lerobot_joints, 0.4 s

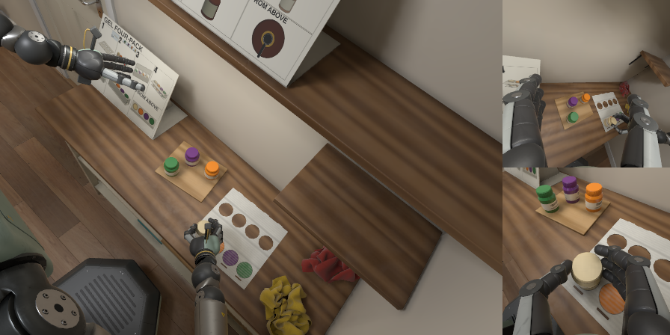R joints 23 61 -73 107 -2 -7 137, 473 -157 81, 53 60 -60, 76 -65 1, 41, tips 0 -29 144, 23 21 145, 0 30 147, -23 32 147. L joints 82 91 -93 138 -19 -17 -152, 530 235 410, 75 -47 -46, -28 -86 42, 126, tips 0 76 145, 23 -74 147, 0 -74 147, -23 -74 147. Torso joints 881. Base. Camera 214 -388 1105, 46 24 -86, 69 -70 17
{"right_j1.pos": 23.3, "right_j2.pos": 61.2, "right_j3.pos": -73.5, "right_j4.pos": 106.7, "right_j5.pos": -1.9, "right_j6.pos": -7.2, "right_j7.pos": 136.7, "right_grip.pos": 32, "right_thumb_x.pos": 0.0, "right_thumb_y.pos": -28.8, "right_thumb_z.pos": 144.2, "right_index_x.pos": 23.0, "right_index_y.pos": 21.0, "right_index_z.pos": 145.2, "right_middle_x.pos": 0.0, "right_middle_y.pos": 29.8, "right_middle_z.pos": 146.6, "right_ring_x.pos": -23.0, "right_ring_y.pos": 32.0, "right_ring_z.pos": 146.9, "left_j1.pos": 82.4, "left_j2.pos": 90.6, "left_j3.pos": -93.0, "left_j4.pos": 137.8, "left_j5.pos": -19.0, "left_j6.pos": -16.6, "left_j7.pos": -151.9, "left_grip.pos": 100, "left_thumb_x.pos": 0.0, "left_thumb_y.pos": 75.7, "left_thumb_z.pos": 144.9, "left_index_x.pos": 23.0, "left_index_y.pos": -74.1, "left_index_z.pos": 146.5, "left_middle_x.pos": 0.0, "left_middle_y.pos": -74.1, "left_middle_z.pos": 146.5, "left_ring_x.pos": -23.0, "left_ring_y.pos": -74.1, "left_ring_z.pos": 146.5, "t1.pos": 881.5, "forward.pos": 0.0, "left.pos": 0.0, "turn_left.pos": 0.0}

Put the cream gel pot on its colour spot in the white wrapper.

{"right_j1.pos": 22.8, "right_j2.pos": 59.7, "right_j3.pos": -74.2, "right_j4.pos": 104.2, "right_j5.pos": -0.9, "right_j6.pos": -6.1, "right_j7.pos": 135.8, "right_grip.pos": 21, "right_thumb_x.pos": 0.0, "right_thumb_y.pos": -16.1, "right_thumb_z.pos": 141.2, "right_index_x.pos": 23.0, "right_index_y.pos": 20.8, "right_index_z.pos": 145.3, "right_middle_x.pos": 0.0, "right_middle_y.pos": 20.1, "right_middle_z.pos": 144.4, "right_ring_x.pos": -23.0, "right_ring_y.pos": 20.6, "right_ring_z.pos": 144.9, "left_j1.pos": 82.4, "left_j2.pos": 90.6, "left_j3.pos": -93.1, "left_j4.pos": 137.8, "left_j5.pos": -18.9, "left_j6.pos": -16.6, "left_j7.pos": -151.9, "left_grip.pos": 100, "left_thumb_x.pos": 0.0, "left_thumb_y.pos": 75.8, "left_thumb_z.pos": 144.9, "left_index_x.pos": 23.0, "left_index_y.pos": -74.1, "left_index_z.pos": 146.5, "left_middle_x.pos": 0.0, "left_middle_y.pos": -74.1, "left_middle_z.pos": 146.5, "left_ring_x.pos": -23.0, "left_ring_y.pos": -74.1, "left_ring_z.pos": 146.5, "t1.pos": 881.6, "forward.pos": -0.1, "left.pos": 0.1, "turn_left.pos": 0.0}
